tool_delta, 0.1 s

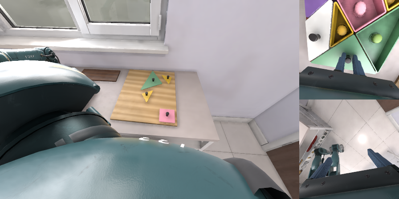R 461 215 -126, 0 100 0, 77 0 -64, 110. L -498 464 494, -1 100 0, -98 -1 22, 22. Base. Head 40 50. Camera 525, 0 77 64, 100 0 0

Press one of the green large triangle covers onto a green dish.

R500500500 L500500500500500500510 B500500500
